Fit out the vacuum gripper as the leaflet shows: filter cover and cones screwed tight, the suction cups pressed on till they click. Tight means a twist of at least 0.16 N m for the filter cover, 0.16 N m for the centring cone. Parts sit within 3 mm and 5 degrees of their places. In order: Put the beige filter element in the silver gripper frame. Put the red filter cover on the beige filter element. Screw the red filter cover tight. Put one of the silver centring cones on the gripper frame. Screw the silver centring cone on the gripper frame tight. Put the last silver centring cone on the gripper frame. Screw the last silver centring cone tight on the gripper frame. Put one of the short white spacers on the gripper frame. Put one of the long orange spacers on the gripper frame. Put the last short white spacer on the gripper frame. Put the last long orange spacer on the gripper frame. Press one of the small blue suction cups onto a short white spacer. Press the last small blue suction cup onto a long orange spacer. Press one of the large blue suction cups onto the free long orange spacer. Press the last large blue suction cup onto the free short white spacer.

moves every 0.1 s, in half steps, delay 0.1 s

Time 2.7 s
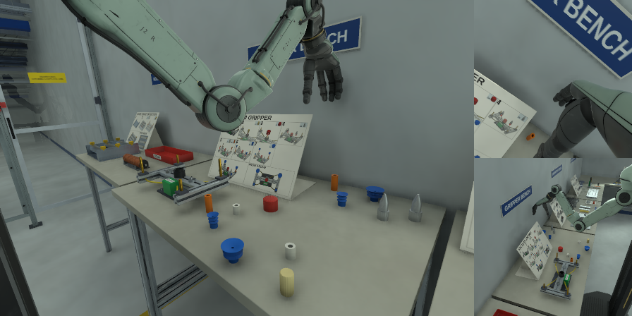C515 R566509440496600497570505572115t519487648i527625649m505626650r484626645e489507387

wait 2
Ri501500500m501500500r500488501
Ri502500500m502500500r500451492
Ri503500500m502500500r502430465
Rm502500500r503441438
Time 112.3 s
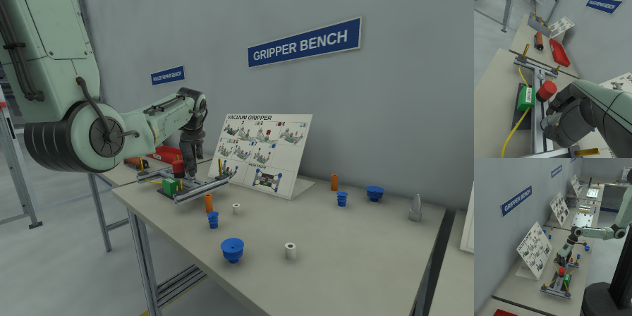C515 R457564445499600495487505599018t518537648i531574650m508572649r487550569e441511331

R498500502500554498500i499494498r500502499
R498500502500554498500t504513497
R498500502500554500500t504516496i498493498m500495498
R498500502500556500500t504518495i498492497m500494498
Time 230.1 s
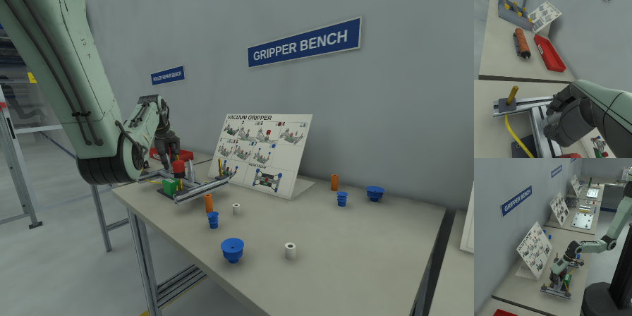C515 R428565475497600495515506599018t519537648i530574650m508573649r487551567e434525361

R500500502502562498500
R500500502500562498500
R500498502500548498500
R500498502500522498500
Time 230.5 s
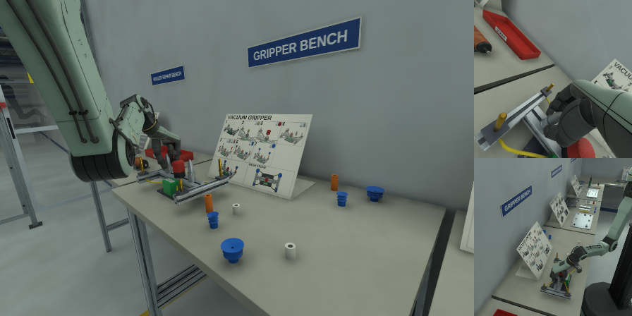C515 R428565474496600497558505582017t520537648i530574650m508573649r487551567e430523365

Rt503525491m500490496
hold
hold
R500500502500520500500
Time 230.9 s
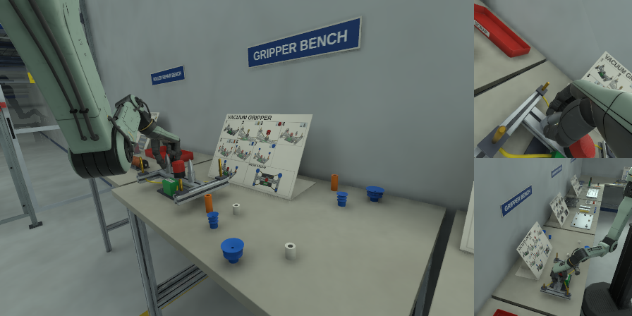C515 R428565474496600497562505578018t520537648i530574650m508573649r487551567e429523366

R500500502500540500500
R502500502500546498500
R502500502498544498500
R502500500498546500500
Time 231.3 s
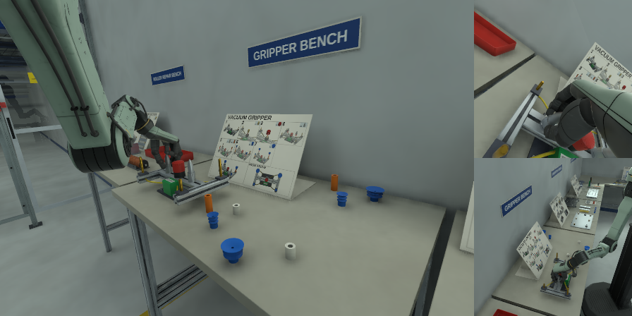C515 R428565473495600499581504558018t518537648i530573649m508573649r487551567e425519372

R502500500500546500500
R502500500500546498500
R504500498498546500500t508525492i498490496
R504500500498546500500
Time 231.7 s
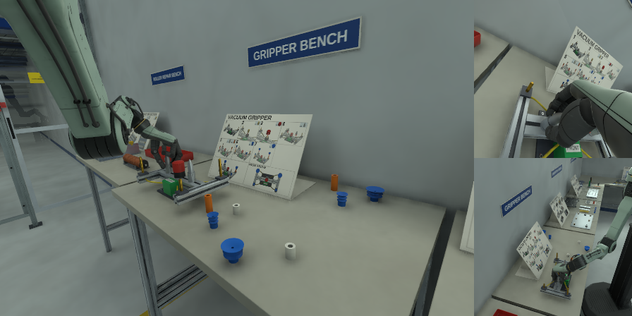C515 R427565472495600501596504527017t514538648i531573649m508574649r487551567e422513381

R502500500498546500500t511524492
R502498500498546500500
R502498500498542500500t513524493
R502498500500526500500t514524492
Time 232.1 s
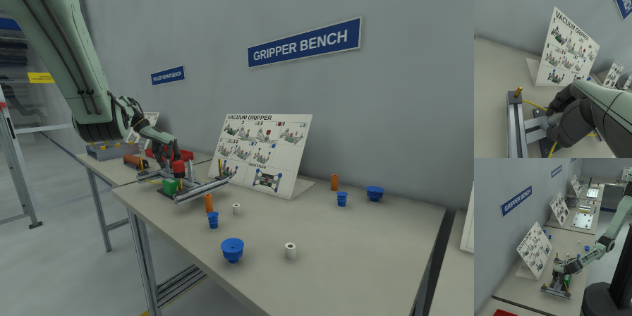C515 R427565472495600502600505493016t513538648i531572649m508573649r487551567e419505391

R502498500500510500500
Rt516524492
hold
Rt513518495i498493498m499492497
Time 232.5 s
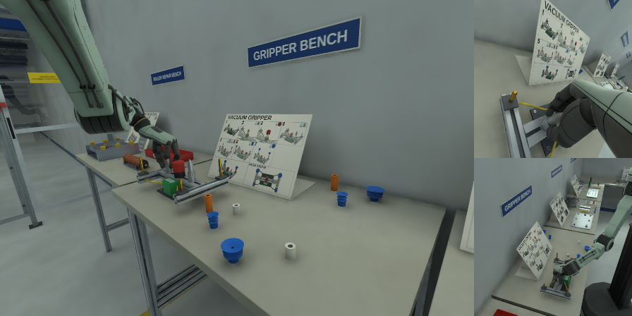C515 R427565472496600502599505486016t513538648i531572649m508573649r487551567e419504392

Rt504506499i499497499m500497499
R502500502500502500500t499500500i500500499m500501500
Rt500499500i500501500
R500500500500502500500m500501500
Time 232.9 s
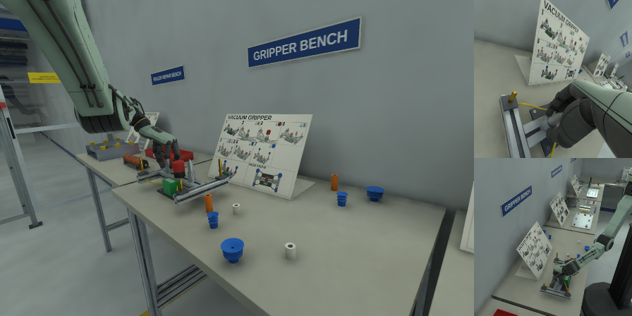C515 R427565472496600502599505485020t512535648i531573649m508574649r487551567e419504392

R500500500t501500500i500501500m500501500
R500498500t501498500i500503500m500503500
R500484500500490500500t503494500i500508500m500507500r500499504
R500466498500478500500t506490500i500511501m500510500r500498506
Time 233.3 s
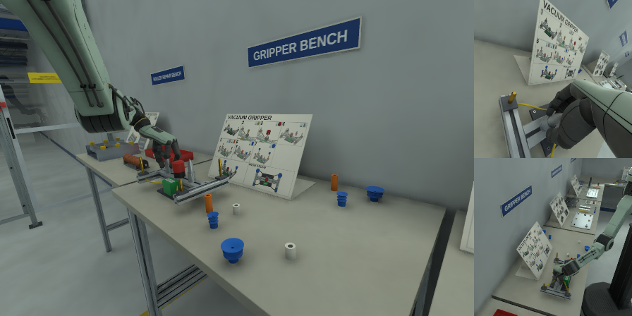C515 R427564472496600502599504488026t513532648i531577649m508578649r487551568e419504391

R500452496500470500500t506493500r500499507
R502444496500466500500r500499507
R504444496500464500500m500502500r500499506
R511450489500466500500
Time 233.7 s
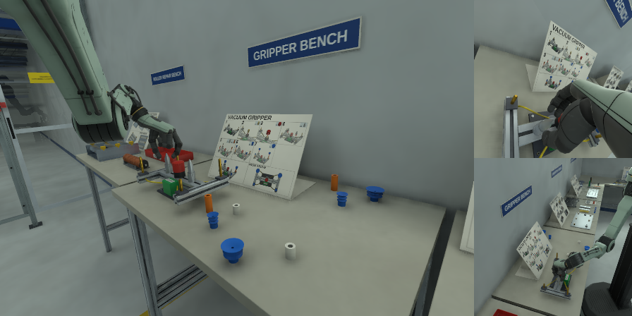C515 R428552471495600501599505513041t519526648i531586650m508586649r487549577e420510385

R532464471498468500500r500499502
R550478452498470500500r500500501
R563490441500470500500r500500501
R573496434500472500500
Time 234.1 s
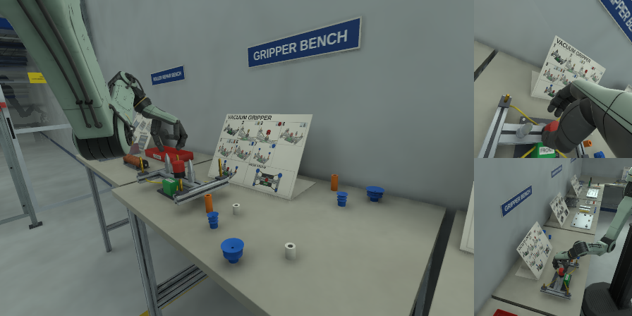C515 R438546463495600500593505536042t519525648i531586650m508586649r487548579e427519373

R576498428500472498500
R578500423500474498500
R578500423500474500500
R578502427498474500500
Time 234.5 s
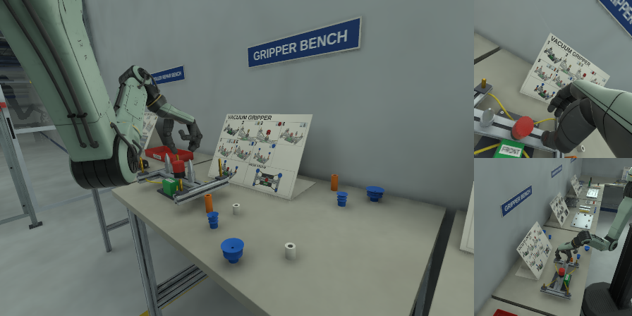C515 R455545447495600499583505555042t519525648i531586650m508586649r487548580e436528353

R576504428498476498500
R575506430500476498500
R575506430500474500500
R573502430500476500500
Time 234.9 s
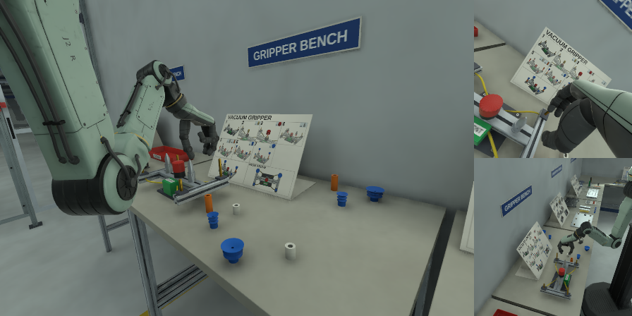C515 R472546431495600498570505571042t519525648i531586650m508586649r487548580e441532336

R569504432500476498500
R561510439500476498500
R558518443500476498500
R554534447498472498500
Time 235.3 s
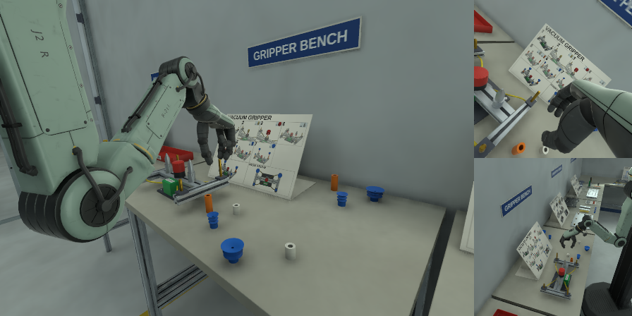C515 R488549416496600497553504585042t519525648i531586650m508586649r487548580e439533324

R550552452498468500500
R539570463500466500500
R526584474500466498500
R517584487500470498500
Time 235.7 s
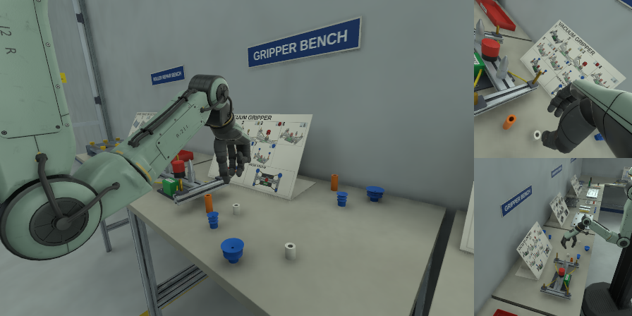C515 R495563410497600496532505595042t519525648i531586650m508586649r487548580e435532319

R510572495500476498500
R504544498
R500514498500496500500
hold
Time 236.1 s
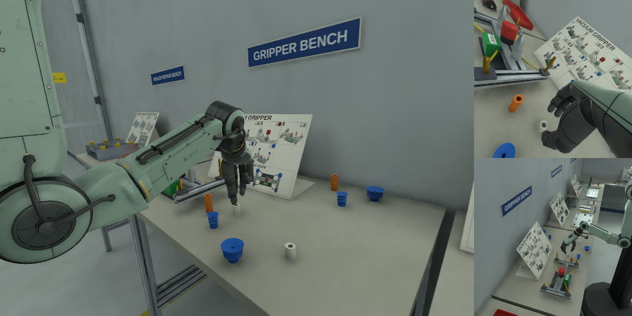C515 R497574409498600495521505598042t519525648i531586650m508586649r487548580e434532318

hold
R498520502
R496540502
R496544502
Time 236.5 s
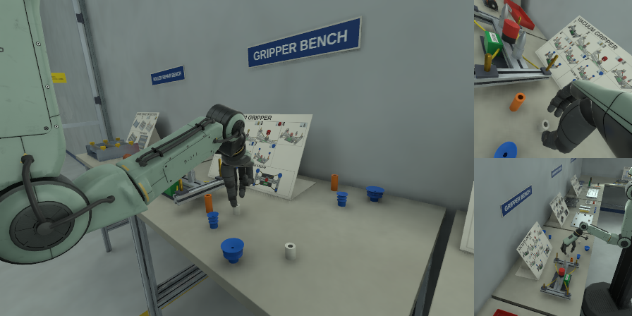C515 R496578410497600495521505598042t519525648i531586650m508586649r487548580e433532318

R498536502
R498520500
hold
hold
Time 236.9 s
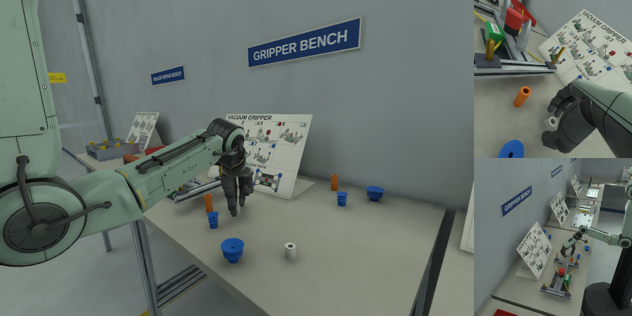C515 R496583410498600495521505598042t519525648i531586650m508586649r487548580e432532317

hold
Ri500499500m500499500
Rt501504500i500495500m500496500
Rt501508500i500492500m500492500
Rt500510500i500490500m500490500
Rt500510500i500489500m500489500
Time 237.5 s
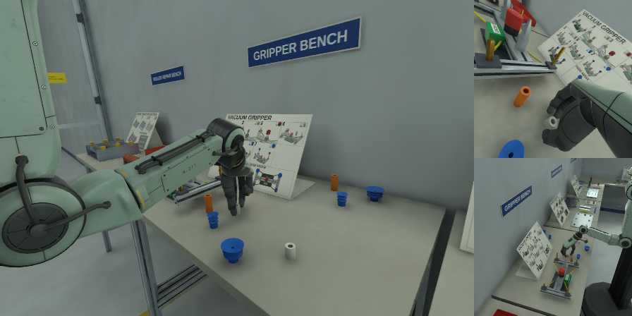C515 R496583410498600495521505598027t520532648i531578650m508579649r487548580e432532317

Rt500509500i500495500m500496500
Rt500507500i499495500m500496500
Rt500497500i499499500m500499500
Rt500500499i499497499m500496499r500500499
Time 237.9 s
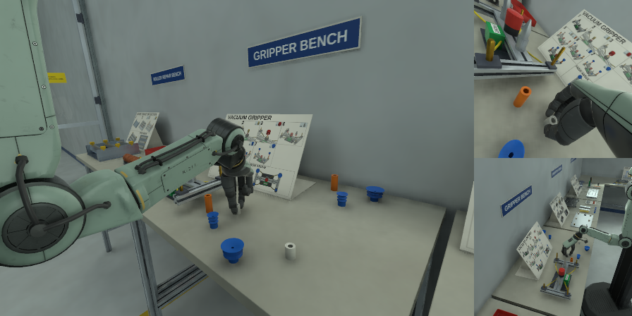C515 R496583410498600495521505598016t519538649i531572650m508574650r487548580e432532317

Rt501505498i499496498m500495498r500500496
R500498500t501508498i500497499m500497498
R500482500t501509498i500497499m500496499r500500496
R500462500t500508498r500500497
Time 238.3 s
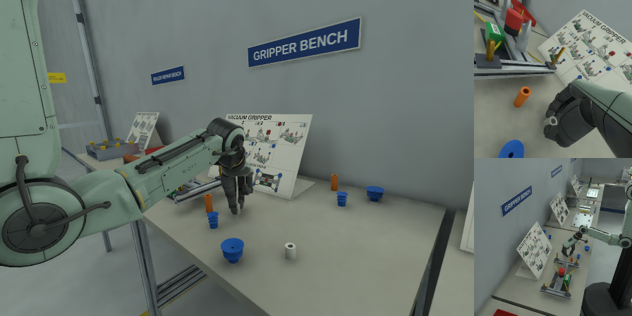C515 R496581410498600495521505598014t520538648i531570649m508572649r487548575e432532317

R500450500i499496499r500500497
R500450500t500508498i499495499m499495498r500501497
R502470500t500509498m499494498r500501497
R502490500500500500500t500510497r500501497
